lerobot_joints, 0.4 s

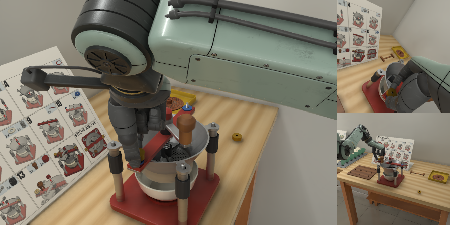R joints -27 28 72 -37 -93 78, 671 173 189, 1 1 -100, 57 -82 0, 9, tips 19 36 148, 21 75 150, 8 54 76, -14 52 67. Torso joints 840. Base. Camera 387 444 482, 54 -68 -50, -79 -61 -2
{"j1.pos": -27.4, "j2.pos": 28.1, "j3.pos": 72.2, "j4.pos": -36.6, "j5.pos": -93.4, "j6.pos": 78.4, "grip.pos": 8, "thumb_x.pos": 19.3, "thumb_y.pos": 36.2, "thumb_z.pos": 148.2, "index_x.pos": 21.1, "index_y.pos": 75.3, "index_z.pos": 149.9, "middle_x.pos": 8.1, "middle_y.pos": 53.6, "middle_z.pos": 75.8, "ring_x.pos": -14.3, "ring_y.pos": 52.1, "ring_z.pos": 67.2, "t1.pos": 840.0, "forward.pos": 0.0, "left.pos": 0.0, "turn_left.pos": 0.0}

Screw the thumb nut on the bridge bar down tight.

{"j1.pos": -27.7, "j2.pos": 40.9, "j3.pos": 49.5, "j4.pos": -34.7, "j5.pos": -104.5, "j6.pos": 109.4, "grip.pos": 0, "thumb_x.pos": 21.4, "thumb_y.pos": 49.9, "thumb_z.pos": 145.1, "index_x.pos": 22.7, "index_y.pos": 61.7, "index_z.pos": 145.1, "middle_x.pos": 8.0, "middle_y.pos": 53.8, "middle_z.pos": 76.4, "ring_x.pos": -14.3, "ring_y.pos": 52.2, "ring_z.pos": 67.2, "t1.pos": 839.9, "forward.pos": 0.1, "left.pos": 0.0, "turn_left.pos": 0.0}
